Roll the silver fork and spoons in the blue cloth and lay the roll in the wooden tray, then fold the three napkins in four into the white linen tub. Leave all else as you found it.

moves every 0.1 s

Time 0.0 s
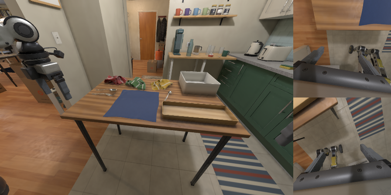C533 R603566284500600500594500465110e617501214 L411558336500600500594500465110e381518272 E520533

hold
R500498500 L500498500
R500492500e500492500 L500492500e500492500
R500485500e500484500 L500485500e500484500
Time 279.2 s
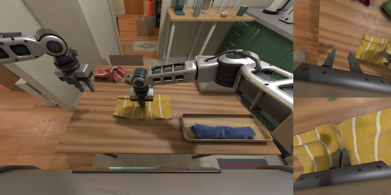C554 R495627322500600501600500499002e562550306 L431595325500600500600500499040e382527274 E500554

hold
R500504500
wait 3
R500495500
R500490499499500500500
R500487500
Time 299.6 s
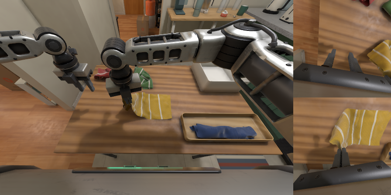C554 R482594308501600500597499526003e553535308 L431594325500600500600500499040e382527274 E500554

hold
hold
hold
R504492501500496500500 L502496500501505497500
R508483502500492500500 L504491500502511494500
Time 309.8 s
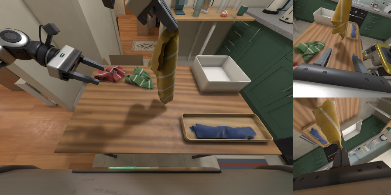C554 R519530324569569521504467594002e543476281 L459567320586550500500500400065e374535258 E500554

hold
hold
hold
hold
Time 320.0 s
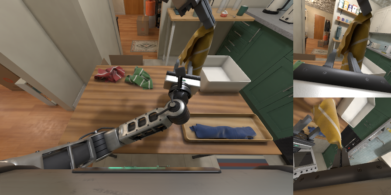C554 R549533336571569484550467580003e555484290 L538564336527491596596499472036e459598266 E500554

L503499511
L502499511
L501498510
L501499506
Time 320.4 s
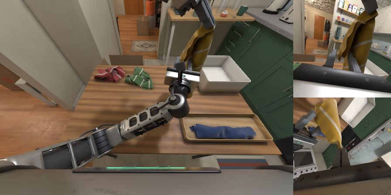C554 R549533336571569484550467580003e555484290 L539563341527491596596499472036e461597268 E500554

hold
hold
hold
hold
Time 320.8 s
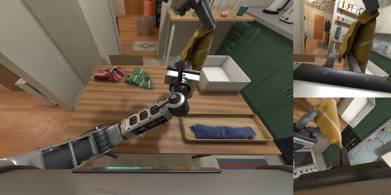C554 R549533336571569484550467580003e555484290 L539563341528491596596499472036e461597268 E500554

hold
hold
hold
hold
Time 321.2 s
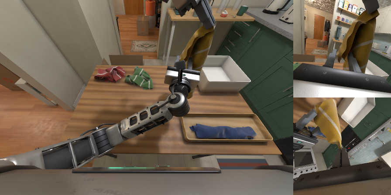C554 R549533336571569484550467580003e555484290 L539563341528491596596499472036e461597268 E500554

hold
hold
L500500500500500500491
hold
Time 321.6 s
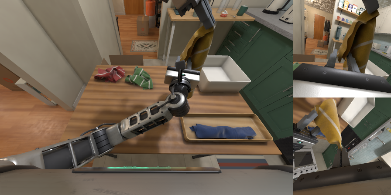C554 R549533336571569484550467580003e555484290 L539563341528491596596499472027e461597268 E500554

L499500500500500500487
hold
L500500500
L500500500500500500491
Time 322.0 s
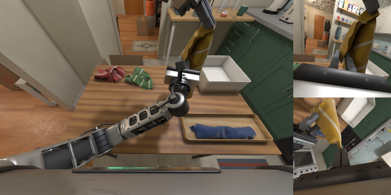C554 R549533336571569484550467580003e555484290 L539563341528491596596499472007e461597268 E500554

hold
hold
hold
L500500500500500500495
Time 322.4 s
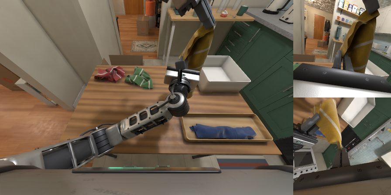C554 R549533336571569484550467580003e555484290 L539563341528491596596499472002e461597268 E500554

hold
hold
hold
hold
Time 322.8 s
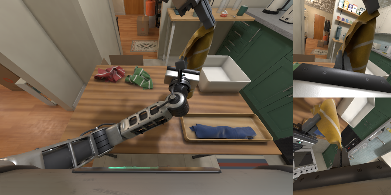C554 R549533336571569484550467580003e555484290 L539563341528491596596499472002e461597268 E500554

hold
hold
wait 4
R497498499501498503500 L493496498497503505500e489499506
R495497497502495507500 L485493496495506509500e480498510
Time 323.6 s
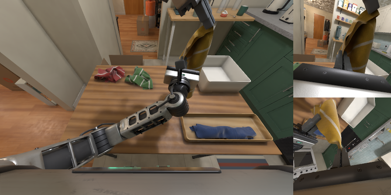C554 R549533336570570485550467580003e556483290 L538563341529493595596502471002e459597269 E500554

R494496496502494508500 L482491496494507511500
R494495496502494508500 L483492496494507511500
R494496496502494508500e510491490 L484491496494507510500
R494496496502494508500e510492490 L483491496494507510500
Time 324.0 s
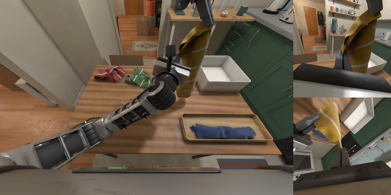C554 R546531335562578493546471584002e561479286 L530559339539507592591513460002e450595275 E500554

R493497496502494508500e512494492 L483491495494507511500
R493497496502494508500e513495493 L484491495494507511500
R494497497502494508500e513495492 L485491496493507511500
R494497497501494508500e512496493 L484491496493507511500
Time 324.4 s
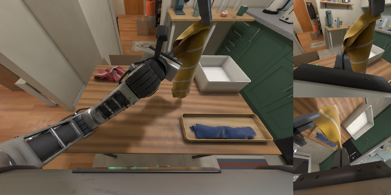C554 R543530333552585501542473587002e566477283 L523555337547522586583523449002e443590282 E500554

R493497496501494508500 L484490495494507510500
R493498496502494509500 L485490495494507510500
R493498496502494509500 L485490495494507511500
R493498497502494508500 L485490496494506511500
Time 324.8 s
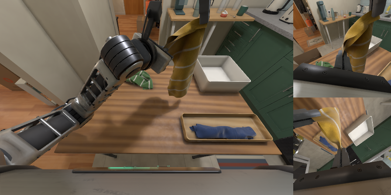C554 R540529331541591508537476590002e572476280 L516551335551537578573531438002e439583289 E500554

R492498497502494508500 L485490496494506511500
R492498496502494508500 L485490495493507511500
R492498496502494508500 L485489495493507511500
R492499497502494508500 L485489496494507510500
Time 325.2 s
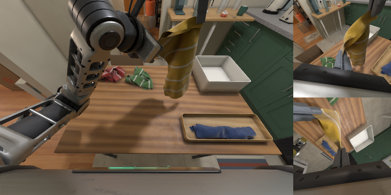C554 R537528330529595514531477592002e578476278 L510546333551552569560535428002e437574296 E500554

R492499497502494508500 L485489496494507510500e491475514
R492499497502494508500 L486489495494507511500e486467516
R491498497502494508500 L486489495494507511500e484466514
R492499497502494508500 L486489495494507511500e485467511
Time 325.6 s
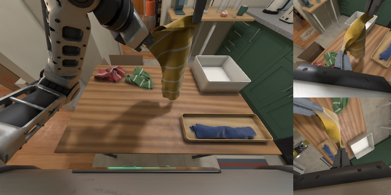C554 R533527329516597519525477594002e583477276 L503541331548566558547537420002e432562302 E500554

R491499496502493508500 L486489495493507510500e486467509
R491500496502493508500 L486489495493507510500e487467507
R491500497501494508500 L487488494494507511500e489467506
R490499497501494508500 L487488494494507511500e490467504
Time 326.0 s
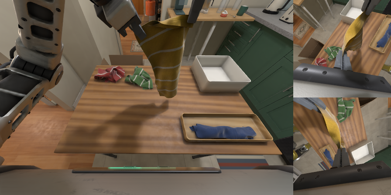C554 R529527327502597523519477596002e588479275 L497536328542578547532535412002e427547305 E500554

R490500497502494508500 L487488495494507511500e489467502
R490500497502494508500 L487488495494507510500e489467500
R490500496502494508500e509503497 L488488495494507510500e492469499
R489499497502494508500 L488488495494507511500e493470498
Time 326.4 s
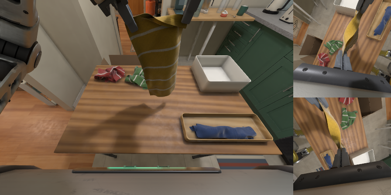C554 R525527326489596525513477596002e592481274 L492531326533588535517531407002e422533305 E500554

R489499497502493508500 L487488495494507511500e495469497
R490500497502494508500 L488488496494506510500e497474497
R494500498501496505500 L493492498e499484498
L498498499499501502500e499494499
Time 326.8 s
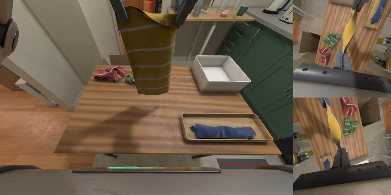C554 R521527324477594526508475596002e595483274 L487526325524594526506525403002e421523304 E500554

hold
L500500500
hold
hold
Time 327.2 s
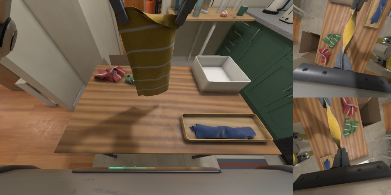C554 R521527324477594526507475597002e595483274 L487527324523594526505525403002e421523304 E500554

hold
hold
hold
hold
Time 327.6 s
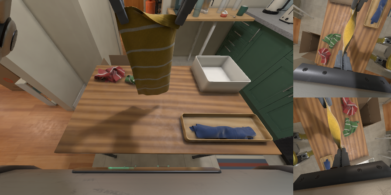C554 R521527325477594526507475597002e595483274 L487527324523594526505525403002e421523304 E500554

hold
hold
hold
hold
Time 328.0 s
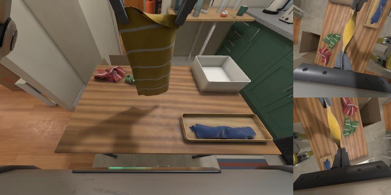C554 R521527325477594526507475597002e595483274 L487527324523594526505525403002e421523304 E500554

hold
hold
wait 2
B495500500
B484500500
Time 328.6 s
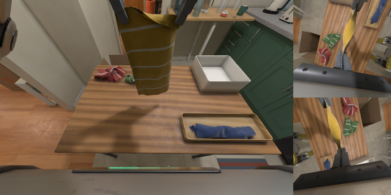C554 R521527324477594526507475597002e595483274 L487527324523594526505525403002e421523304 E500554

B468500500
R500498496501500500500 B454500500
B446500500
B443500500
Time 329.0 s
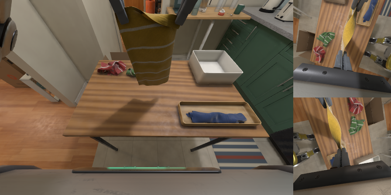C554 R521527324477594526507475596002e595483277 L487527324523594526505525403002e421523308 E500554

B446500500
B454500500
B466500500
B481500500
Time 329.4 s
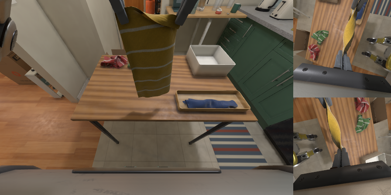C554 R521527324477594527507474596002e595483276 L487526325523594526505526404002e421523306 E500554

B495500498
B502500494
B502500487
B500500479
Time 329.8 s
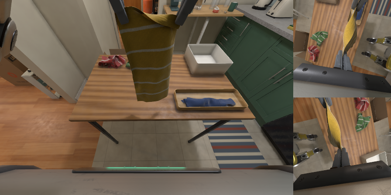C554 R521527324477594526507475597002e595483274 L487527324523594526505525403002e420523303 E500554

L501499498 B499500471
B499500464
R501500501 B500500457
B500500451
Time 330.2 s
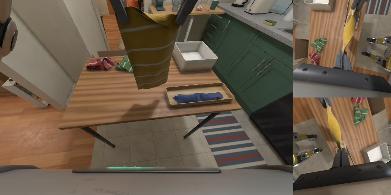C554 R521527324477594526507475596002e594483275 L487527324523594526505525403002e419523303 E500554

L501500500 B500500445
B500500440
B500500435
R501500500 B500500431
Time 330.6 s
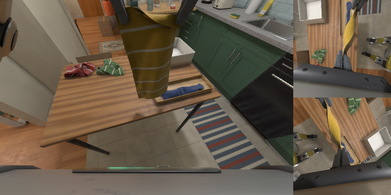C554 R521527324477594526507475596002e596483274 L488527325523594526505525403002e421523304 E500554

B500500427
B500500423
R500500499500501500500 B500500420
B500500418
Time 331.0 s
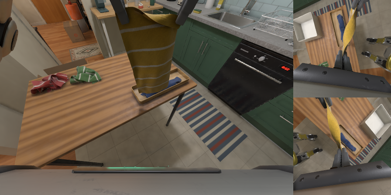C554 R521527324477594526508475596002e594483276 L488527325523594526505525403002e418523302 E500554

R500500500 B500500417
B500500416
B500500415
B500500416
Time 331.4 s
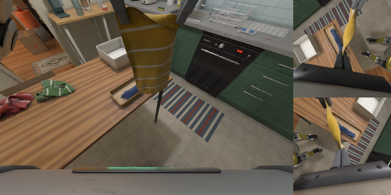C554 R521527324477594526508475596002e594483277 L488527325523594526505525403002e418523302 E500554

B500500417
B500500419
B500500421
B500500425
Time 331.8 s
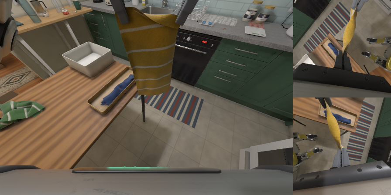C554 R521527324477594526508475596002e594483276 L488527325523594526505525403002e418523302 E500554

B500500429
B500500433
B500500437
B500500442
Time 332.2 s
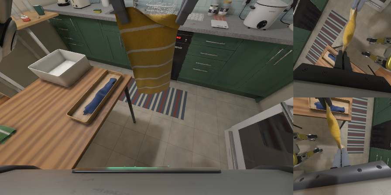C554 R521527324477594526508475596002e594483276 L488527325523594526505525403002e419523303 E500554

B500500448
B500500454
B500500461
R499500500 B500500468
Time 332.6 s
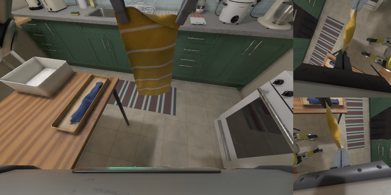C554 R521527324477594526508475596002e595483275 L488527325523594526505525403002e420523303 E500554

B500500475
L499500500 B500500482
R499500500 B500500489
L499500500 B502500496
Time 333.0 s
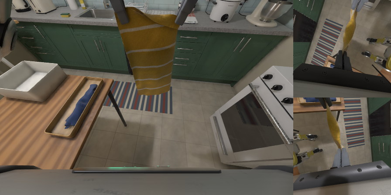C554 R521527324477594526508475596002e595483274 L487527325523594526505525403002e421523304 E500554

B512500500
B528500501
B541500500
B545500500
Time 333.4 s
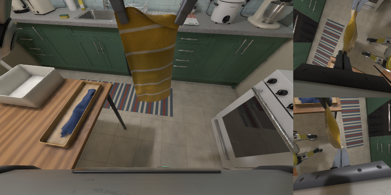C554 R521527324477594526508475596002e595483271 L487527325523594526506525403002e421523302 E500554

B539500500
B524500500
B508500501
L500498496 B501500506
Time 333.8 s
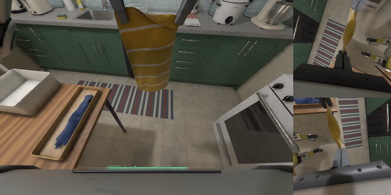C554 R521527324477594526508475597002e595483274 L487527325523594526505525403002e421523304 E500554

B503500514
B507500522
B511500530
R499500501500499500500 B514500538
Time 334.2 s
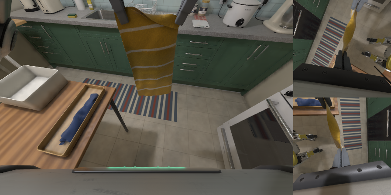C554 R521527324477594526508475596002e596483272 L487527324523594526505525403002e422523305 E500554

L499500499 B517501545
B519501551
B521501557
L499500501 B523501563
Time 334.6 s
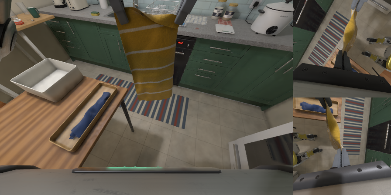C554 R520527324477594526507475596002e596483270 L487527324523594526505525403002e422523305 E500554

R500500500 B525501568
B526502572
L499500500 B527502576
R499500500 B528502579
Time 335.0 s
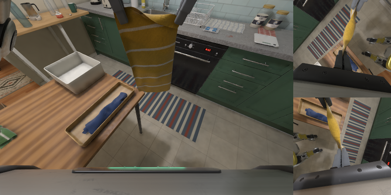C554 R520527325477594526507475596002e597483270 L487527324523594526505525403002e423523305 E500554

B529502581
B530502583
B531502584
B531503584
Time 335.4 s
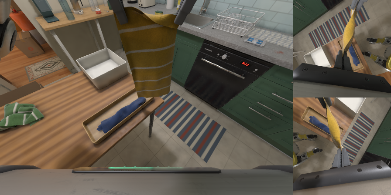C554 R520527325477594526507475596002e597483269 L487527324523594526505525403002e423523305 E500554

B530503583
B529502581
B528502578
B527502575
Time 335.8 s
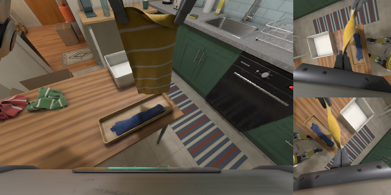C554 R520527325477594526507475596002e596483270 L487527324523594526505525403002e422523305 E500554

B526502572
B524501568
B522501563
B521501557
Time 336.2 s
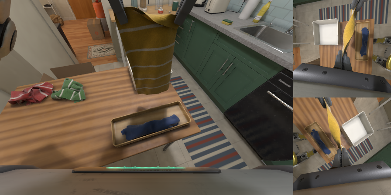C554 R520527325477594526507475596002e596483271 L487527324523594526505525403002e422523305 E500554

B519501550
B516501544
R501500499 L501500500 B513501537
B510500529
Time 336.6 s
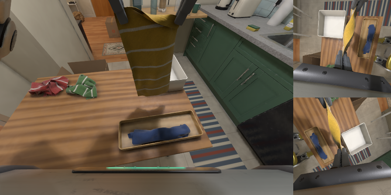C554 R520527324477594526507475596002e596483272 L487527324523594526505525403002e421523304 E500554

B508500521
B505500514
R501500500 L501500500
hold
